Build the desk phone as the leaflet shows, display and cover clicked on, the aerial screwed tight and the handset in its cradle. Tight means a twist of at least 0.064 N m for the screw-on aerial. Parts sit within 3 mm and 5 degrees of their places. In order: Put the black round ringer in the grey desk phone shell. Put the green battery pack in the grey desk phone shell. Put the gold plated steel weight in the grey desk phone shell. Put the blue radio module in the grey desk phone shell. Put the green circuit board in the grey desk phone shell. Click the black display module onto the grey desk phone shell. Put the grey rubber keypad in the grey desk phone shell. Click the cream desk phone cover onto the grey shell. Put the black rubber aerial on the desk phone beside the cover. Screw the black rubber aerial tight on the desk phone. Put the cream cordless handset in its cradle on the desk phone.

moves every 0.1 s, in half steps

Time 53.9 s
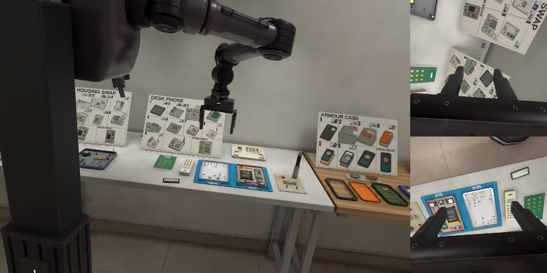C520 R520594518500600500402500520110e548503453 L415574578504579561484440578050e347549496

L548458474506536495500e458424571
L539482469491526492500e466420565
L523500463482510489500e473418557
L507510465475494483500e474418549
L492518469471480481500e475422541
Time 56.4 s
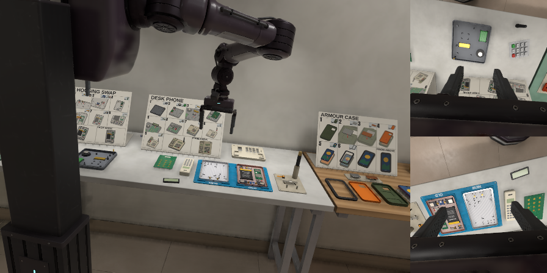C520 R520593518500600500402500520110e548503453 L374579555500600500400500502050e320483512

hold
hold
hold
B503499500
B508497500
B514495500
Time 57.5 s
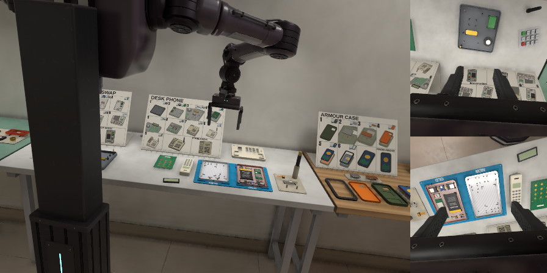C520 R529594535500600500402500520110e556503469 L383579572500600500400500503050e328483527

B540486500
B544485500
B546485500
B548484501
B548484501
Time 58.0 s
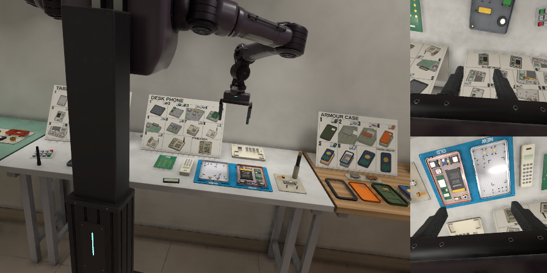C520 R542594558500600500402500520110e569503491 L396579594500600500400500502050e341483549

B549484501
B548484501
B547484501
B545485500
B543486500
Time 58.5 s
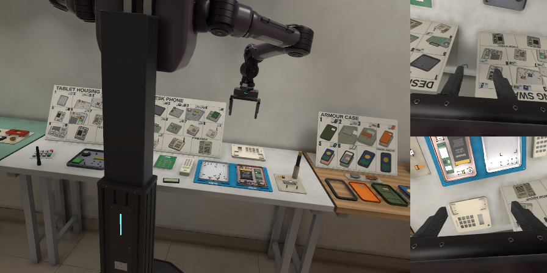C520 R555594582500600500402500520110e583503515 L409579618500600500400500502050e354483573

B540486500
B537487501
B533489501
B529491500
B524492500
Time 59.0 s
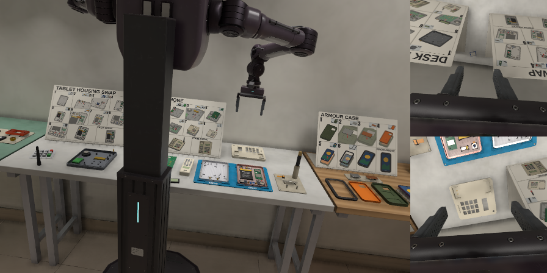C520 R565594599500600500402500519110e593503533 L419579635500600500400500502050e364483590

B519493500
B513495500
B508498500
hold
hold
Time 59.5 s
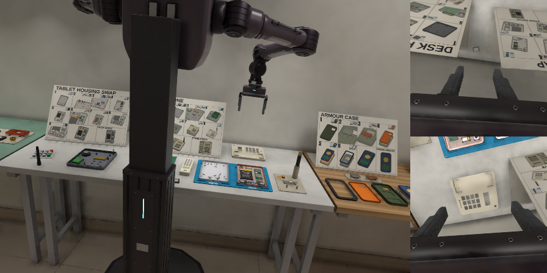C520 R568594604500600500402500519110e596503539 L422578639500600500400500502050e367483596

hold
hold
hold
L504500509
L506498518500502500496
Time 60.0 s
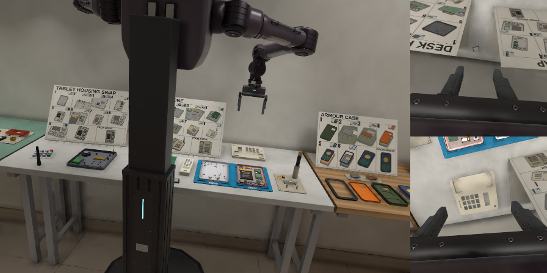C520 R567594604500600500402500519110e596503539 L422579641500600500400500502050e368483597

L505500526
L505506534500504500495
L506512528
L504516519502504499497
L500522510502502499500
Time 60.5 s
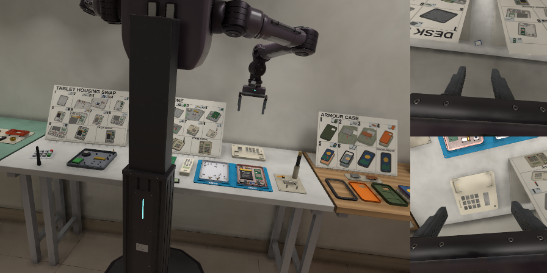C520 R567594604500600500402500519110e596503539 L424582648500600500400500505043e373484601

L498530501
L499538498
L499542498
L497540500
L497536500e516512511
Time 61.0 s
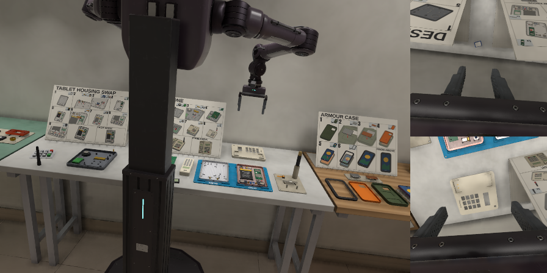C520 R567593604500600500402500519110e596503539 L423593649500600500400500505043e375489602

L499526498
L500516497
L499508496
hold
hold
hold
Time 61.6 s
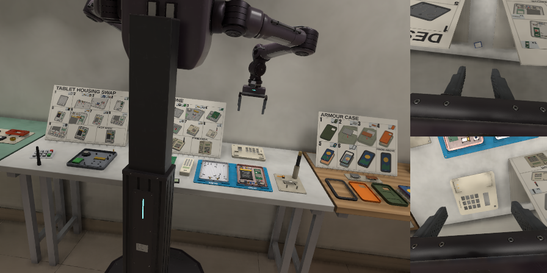C520 R567594604500600500402500519110e596503539 L423596649500600500400500505043e376491603

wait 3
L499500498
hold
L500500497
hold
hold
L499500498
L499504498
L502508499
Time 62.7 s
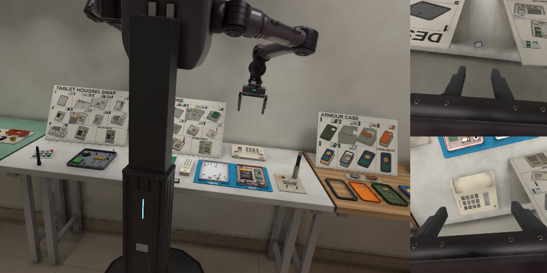C520 R567594604500600500402500519110e596503539 L423597649500600500400500505043e377491603

L502510499
L502510499
L500510497
L500510497
L499510498
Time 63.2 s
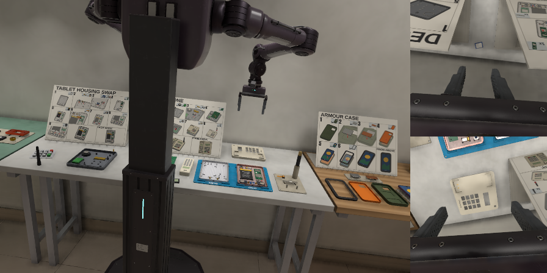C520 R567594604500600500402500519110e596503539 L424600649500600500400500505043e378493604

L500510500
L502510499
L500510497
L500508497
L500510497
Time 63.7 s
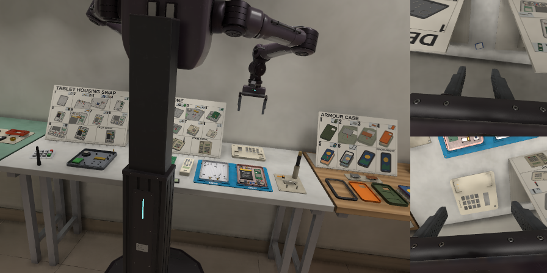C520 R567594604500600500402500519110e596503539 L425603649500600500400500505043e379494604

L499510498
L499510498
L499510498
L499510498
L499510498
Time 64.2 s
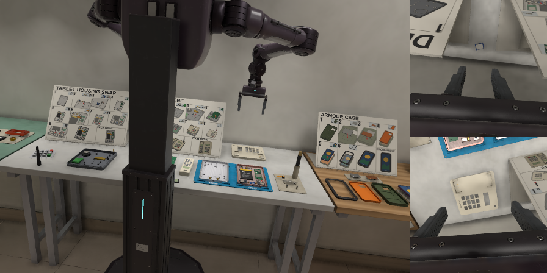C520 R567594604500600500402500519110e596503539 L425606649500600500400500505043e380496605

L500510497
L500510497
L499510498
L499510498
L498508497
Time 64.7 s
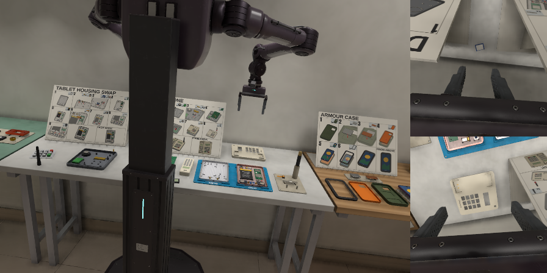C520 R567594604500600500402500519110e596503539 L425609649500600500400500505043e381498605

L498508497
L498510497
L499510498
L499510498
L499510498
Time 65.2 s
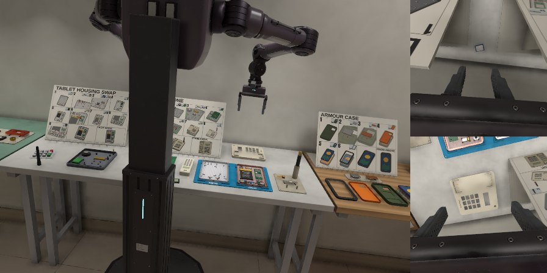C520 R567594604500600500402500519110e596503539 L425612649500600500400500505043e382500605

L498510497
L498510497
L499510498
L499510498e515502506
L500510497
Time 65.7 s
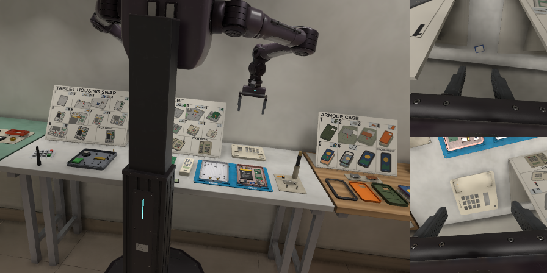C520 R567594604500600500402500519110e596503539 L424616649500600500400500505043e383501606

L499510498
L498510497
L500510497
L500510497
L500510497
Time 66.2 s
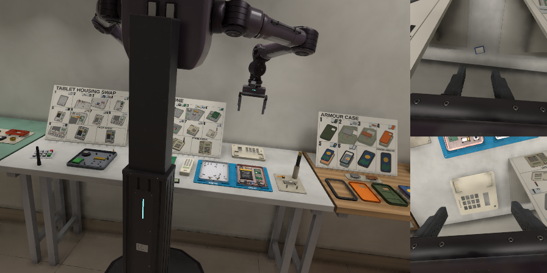C520 R567594604500600500402500519110e596503539 L425619649500600500400500505043e385503606

L500510497
L500508497
L499506498
hold
hold
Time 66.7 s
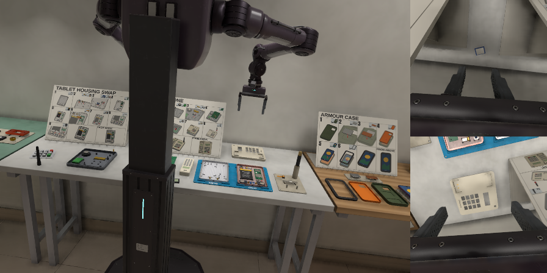C520 R567594604500600500402500519110e596503539 L425621649500600500400500505043e386504606

hold
L498498497
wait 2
R499500498 L499500498
R499502498
R498502497e499508506 L500502497e508506504
R498502497 L500502497
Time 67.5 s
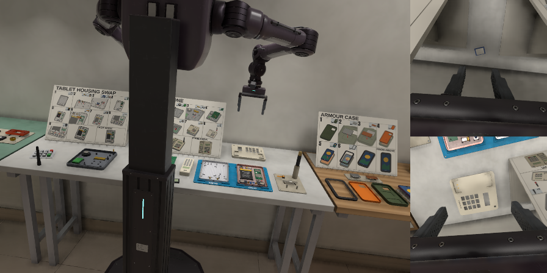C520 R567594604500600500402500519110e596503539 L425622649500600500400500505043e386504606

R500502497 L499502498
L498502497
R498504497 L499504496
R498504497e498510507 L499504498e507510502
R499504498e498512507 L499504498e504512502
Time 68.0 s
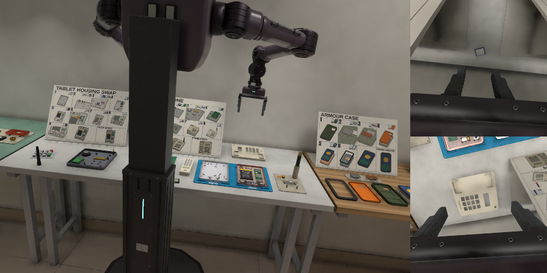C520 R567596604500600500402500519110e596504539 L425623649500600500400500505043e386505606

R499504498e498510507 L499504498
R499504498e498508507 L499504498
R499506498e496512508 L498506497
R498506497 L498506497
R498506497e498508507 L499506498e510510503
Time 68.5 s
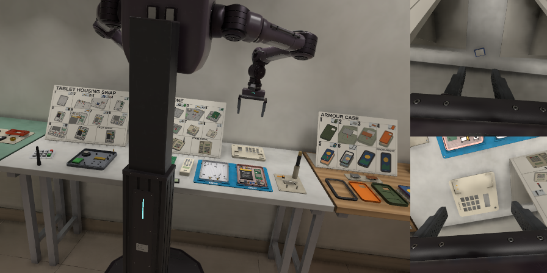C520 R567597604500600500402500519110e596507539 L425625649500600500400500505043e386507606

R500508497e498510507 L500508497e508512504
R500508497e498512507 L500508497e508514504
R499506498e498512507 L499506498e508512504
R499506498e498510507 L498508497e508512504
R498508497e498512507 L499508498e507514502
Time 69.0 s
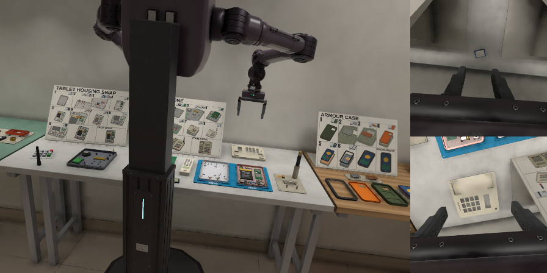C520 R567600604500600500402500519110e596509539 L425628649500600500400500505043e386510606

R498508497e498512507 L499508498e507514502
R499510498e498512507 L498508497e504514502
R499510498e498512507 L499508498e507514502
R499508498e498512507 L499508498e507514502
R499508498e498512507 L499510498e507514502
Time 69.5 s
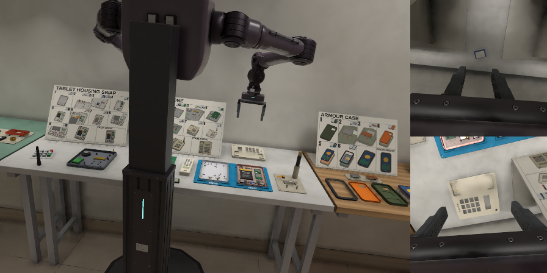C520 R567603604500600500402500519110e596512539 L425630649500600500400500505043e386513606

R498508497e498514507 L498510497e507514502
R498508497e498512504 L499508498e507512502
R500510497e498512507 L500508497e507514502
R500510497e498514507 L500510497e507514502
R499508498e498514507 L498510497e507514502
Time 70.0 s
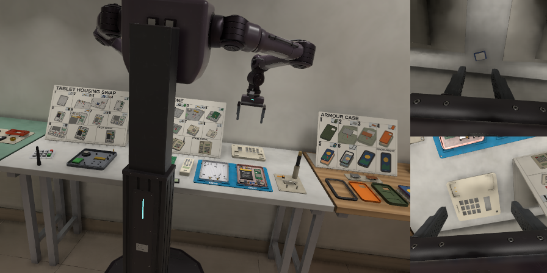C520 R567606604500600500402500519110e596515539 L425633649500600500400500505043e386516606

R499508498e498512507 L499510498e507514502
R499510498e498512507 L499510498e507514502
R498510497e498512507 L499508498e507514502
R498508497e498512507 L499508498e507512502
R499508498e498512507 L498510497e507512502
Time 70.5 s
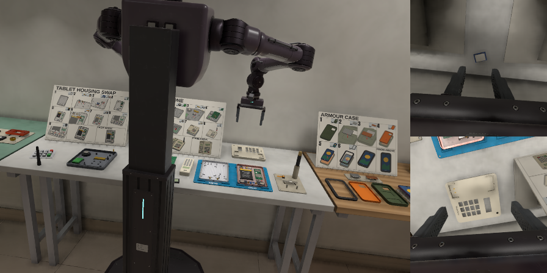C520 R567609604500600500402500519110e596518539 L425636649500600500400500505043e386519606

R499508498e498512507 L498508497e507512502
R499508498e498512507 L499508498e507512502
R500508497e499512506 L499508498e507514502
R499508498e498512504 L500508497e507512502
R499506498e498510507 L500506497e507512502
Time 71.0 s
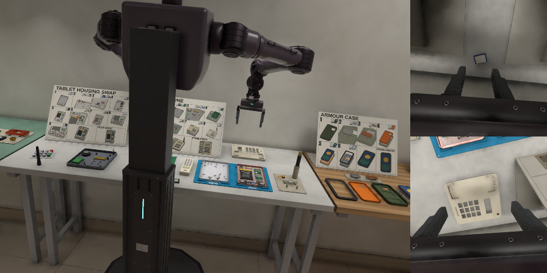C520 R567611604500600500402500519110e596520539 L425639649500600500400500505043e386521606

R498506497e498510507 L498508497e507512502
R498506497e498510507 L498508497e507512502
R499506498e498510507 L499506498e507510502
R499508498e498510507 L499506498e507510502
R499506498e498510507 L499504498e507510502
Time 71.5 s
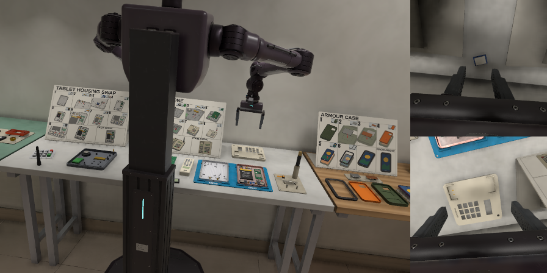C520 R567614604500600500402500519110e596523539 L425641649500600500400500505043e386523606

R499504498e499508506 L499504498e507510502
R500504497e499508506 L499506498e510510503
R499504496 L500504497e507510502
R499504498 L499504496
R499504498 L498504497
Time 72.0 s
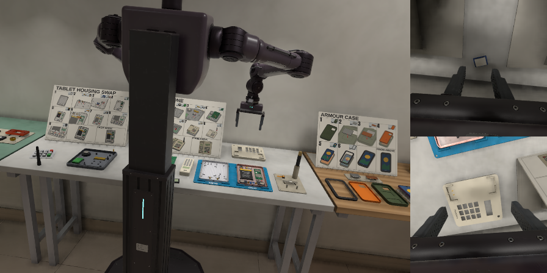C520 R567615604500600500402500519110e596524539 L425643649500600500400500505043e386525606

R499502498e498506507 Le507506502
R498502497 L499502498
R498502497 L499502498
Re499504506 Le507506502
R500500497 L500500497
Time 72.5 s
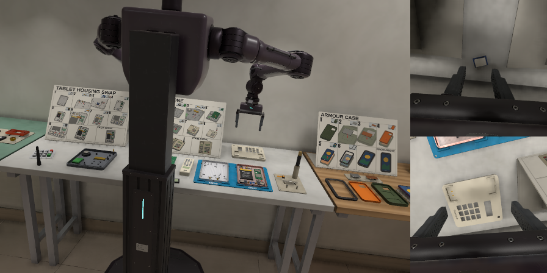C520 R567616604500600500402500519110e596525539 L425643649500600500400500505043e386526606

R499500498
R499500498 L499500498
hold
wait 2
L498500497500500500507
L496504498500498500500
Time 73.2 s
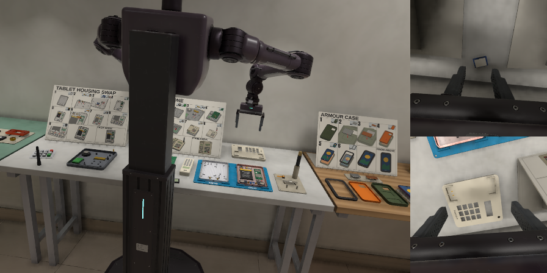C520 R567616604500600500402500519110e596525539 L425644649500600500400500505043e386526606

L493506498500496500500
L495508496502494499500
L493510498
L492510496499496498500
L492508496499494498500
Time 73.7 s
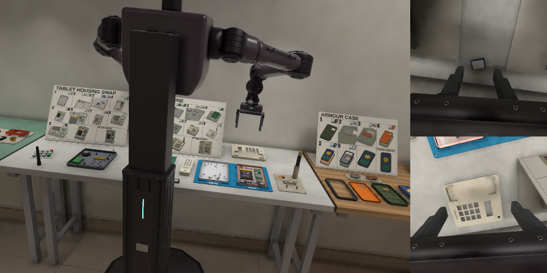C520 R567616604500600500402500519110e596525539 L423646649501600500400501501050e385528606

R499498498 L496508498502494499500
L499510498502494499500
L499510496502492499500
L499510496502492499500
L499510498502494499500
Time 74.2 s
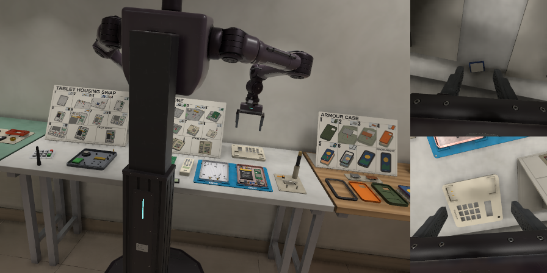C520 R567616604500600500402500519110e596525539 L423649649502600501400502494050e385530605

L500510500500494500500
L499510498500492500500
L499508498502492499500
L499508498503494500500
L498510497500496500500
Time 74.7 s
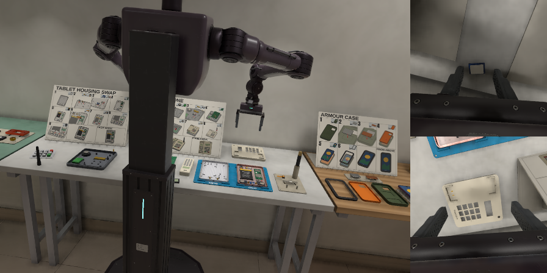C520 R567616604500600500402500519110e596525539 L423652649502600502401502488050e386533605

L499510496500496500500
L500508497
L502504499
L499502498
L498504497
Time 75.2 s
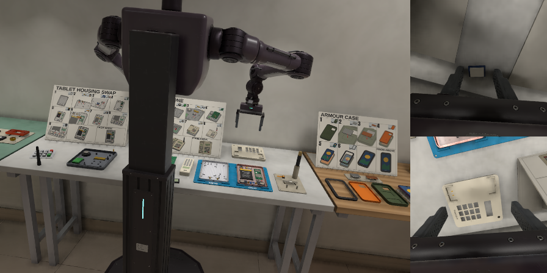C520 R567616604500600500402500519110e596525539 L423655649502600502401502486050e387534604

L498504497
L499504498
hold
L498502497
L498504497
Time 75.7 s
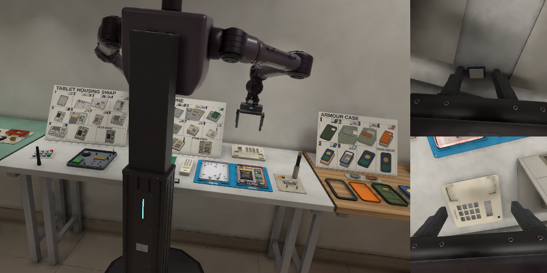C520 R567616604500600500402500519110e596525539 L423656649502600502401502486050e387535604

L498504497
L498498497
hold
hold
hold
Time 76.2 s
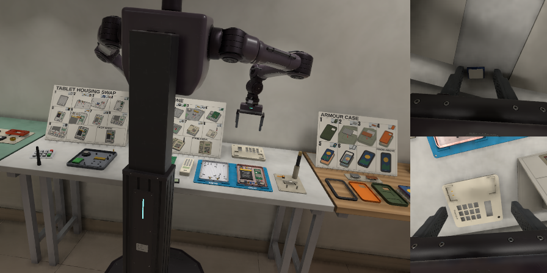C520 R567616604500600500402500519110e596525539 L423656649502600502401502486050e387535604

hold
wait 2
L499498498500500500495
hold
hold
L499498498500500500495
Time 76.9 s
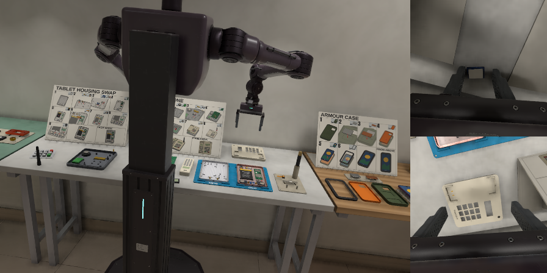C520 R567616604500600500402500519110e596525539 L423656649502600502401502486040e387535604

hold
L500498497500500500495
hold
L499498498500500500495
hold
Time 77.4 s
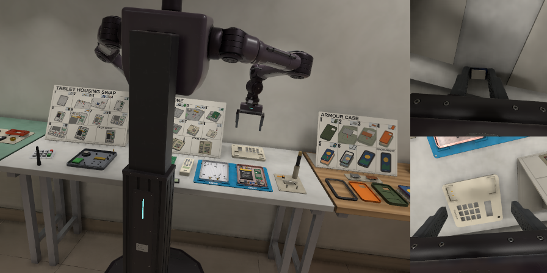C520 R567616604500600500402500519110e596525539 L423656649501600501401502486030e387535604

L499498498500500500495
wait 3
L498498497500500500495
hold
L499500498
hold
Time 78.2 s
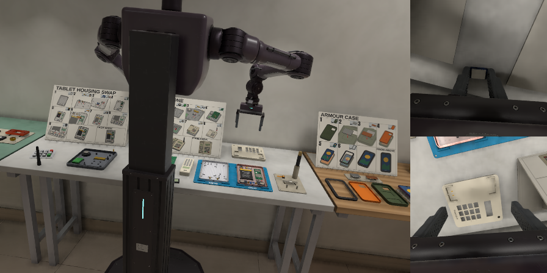C520 R567616604500600500402500519110e596525539 L423656649501600501401502486029e387535604

hold
hold
hold
L499496498
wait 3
L500496497
L500490497
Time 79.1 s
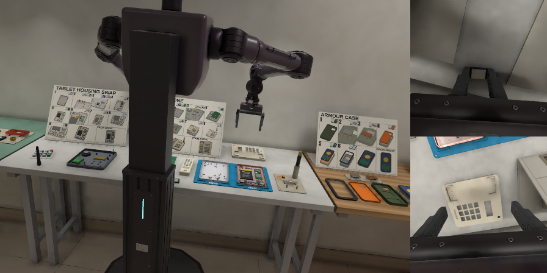C520 R567616604500600500402500519110e596525539 L423655649501600501401502486029e387535604

L500488497
L500488497502502499500
L499486498
L499486498500504500500
L499488498500506500500
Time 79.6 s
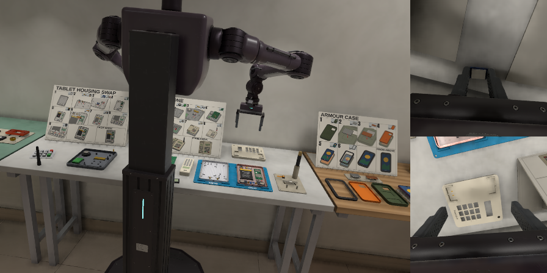C520 R567616604500600500402500519110e596525539 L423652649502600502401502488029e385533604

L499488498499508498500
L498488497497508500500
L499488498498508501500
L502488499500506500500
L502488499500506500500
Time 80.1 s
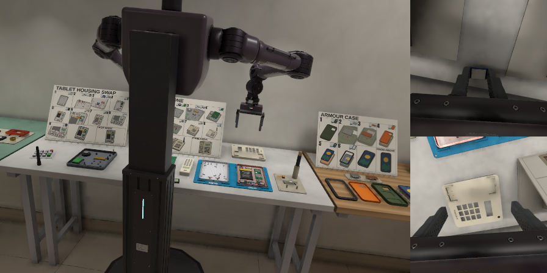C520 R567616604500600500402500519110e596525539 L423649649502600501400502495029e385531605

L499488498498508501500
L499488498500508503500
L502488499501506502500
L502488499500504500500
L500488497500504500500
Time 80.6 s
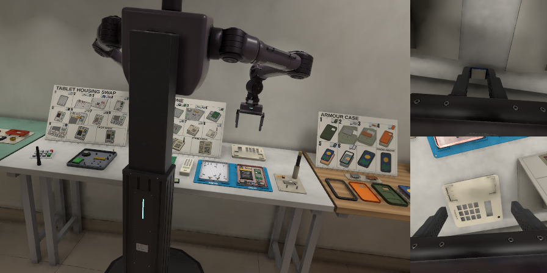C520 R567616604500600500402500519110e596525539 L424646649501600500400501501029e384529605

L500488497
L500488497498502501500
L502488499498504501500
L502488499500504500500
L503488498500504500500
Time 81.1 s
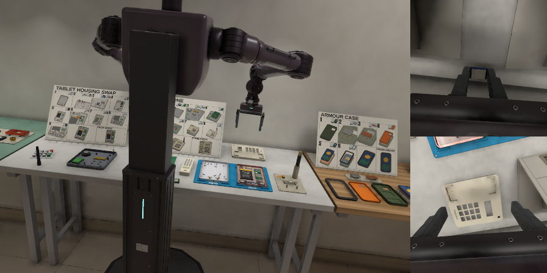C520 R567616604500600500402500519110e596525539 L424643649500600500400500504029e384527605

L502486499
L500486497
L499488498
L499488498
L502488499
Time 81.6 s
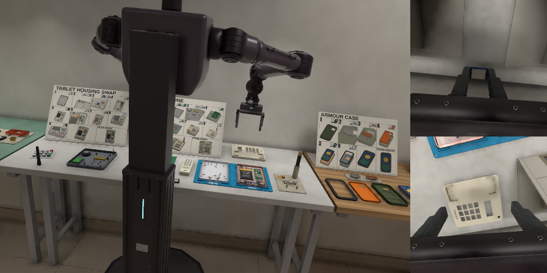C520 R567616604500600500402500519110e596525539 L424640649500600499400500505029e383526605

L502486499e506490505
L500486497
L499488498
L500488500
L502488499
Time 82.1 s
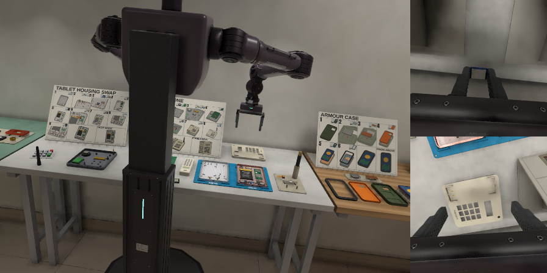C520 R567616604500600500402500519110e596525539 L425637649500600500400500505029e383523606

L500488497
L498488497
L498486497
L499486498
L499486498
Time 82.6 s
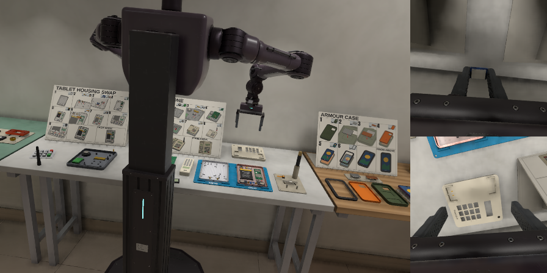C520 R567616604500600500402500519110e596525539 L425633649500600499400500505029e382522605

L499488498
L498488497
L498486497
L499486498
L500488497
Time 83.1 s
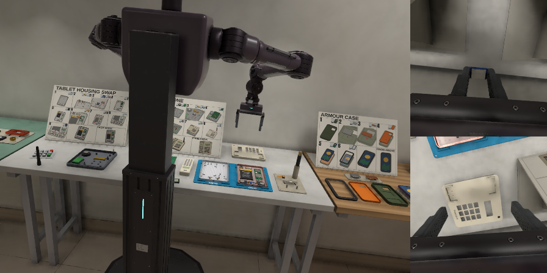C520 R567616604500600500402500519110e596525539 L425630649500600499400500505029e380520605

L500488497
L499486498
L499486498
L498488497
L498488497
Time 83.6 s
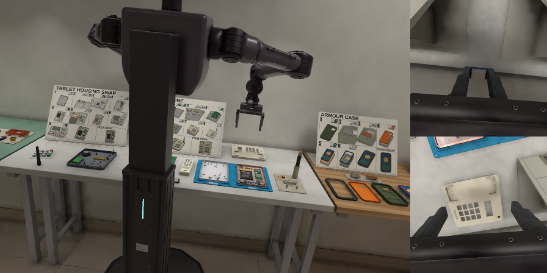C520 R567616604500600500402500519110e596525539 L425627649500600499400500505029e379519604

L499486498
L499486498
L498488497
L499488498
L500486497
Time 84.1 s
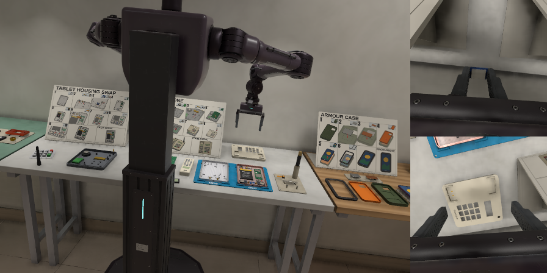C520 R567616604500600500402500519110e596525539 L425624649500600499400500505029e378517604

L500486497
L499488498
L499488498
L498486497
L498486497e506488505
